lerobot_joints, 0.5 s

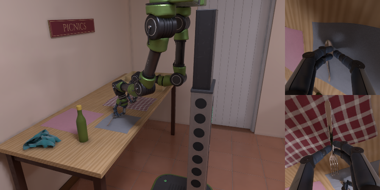R joints 7 -6 98 -10 -53 -165, 488 -286 57, 0 0 -100, -95 32 0, 2, tips 0 -10 145, 12 9 146, -12 9 146. L joints -35 18 66 9 -98 35, 511 -61 33, 40 0 -92, -92 0 -40, 0, tips 0 10 145, 12 -6 146, -12 -6 145. Torso joints 760. Base. Camera -222 1261 726, 35 -87 -34, -93 -36 -3
{"right_j1.pos": 6.9, "right_j2.pos": -6.1, "right_j3.pos": 98.4, "right_j4.pos": -9.6, "right_j5.pos": -53.1, "right_j6.pos": -165.1, "right_grip.pos": 2, "right_thumb_x.pos": 0.0, "right_thumb_y.pos": -10.2, "right_thumb_z.pos": 144.6, "right_index_x.pos": 11.5, "right_index_y.pos": 9.3, "right_index_z.pos": 146.2, "right_middle_x.pos": -11.5, "right_middle_y.pos": 8.7, "right_middle_z.pos": 146.4, "left_j1.pos": -34.9, "left_j2.pos": 18.4, "left_j3.pos": 66.0, "left_j4.pos": 9.3, "left_j5.pos": -97.6, "left_j6.pos": 35.3, "left_grip.pos": 0, "left_thumb_x.pos": 0.0, "left_thumb_y.pos": 10.2, "left_thumb_z.pos": 144.7, "left_index_x.pos": 11.5, "left_index_y.pos": -6.3, "left_index_z.pos": 145.5, "left_middle_x.pos": -11.5, "left_middle_y.pos": -5.6, "left_middle_z.pos": 145.5, "t1.pos": 759.7, "forward.pos": 0.0, "left.pos": 0.0, "turn_left.pos": 0.0}

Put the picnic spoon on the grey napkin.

{"right_j1.pos": 6.9, "right_j2.pos": -6.1, "right_j3.pos": 98.4, "right_j4.pos": -9.6, "right_j5.pos": -53.1, "right_j6.pos": -165.2, "right_grip.pos": 0, "right_thumb_x.pos": 0.0, "right_thumb_y.pos": -2.5, "right_thumb_z.pos": 141.8, "right_index_x.pos": 11.5, "right_index_y.pos": 2.6, "right_index_z.pos": 143.3, "right_middle_x.pos": -11.5, "right_middle_y.pos": 1.7, "right_middle_z.pos": 143.3, "left_j1.pos": -35.0, "left_j2.pos": 18.4, "left_j3.pos": 65.1, "left_j4.pos": 8.9, "left_j5.pos": -96.5, "left_j6.pos": 35.3, "left_grip.pos": 0, "left_thumb_x.pos": 0.0, "left_thumb_y.pos": 2.2, "left_thumb_z.pos": 141.6, "left_index_x.pos": 11.5, "left_index_y.pos": 0.1, "left_index_z.pos": 142.5, "left_middle_x.pos": -11.5, "left_middle_y.pos": 1.6, "left_middle_z.pos": 142.1, "t1.pos": 759.7, "forward.pos": -0.1, "left.pos": 0.0, "turn_left.pos": 0.0}
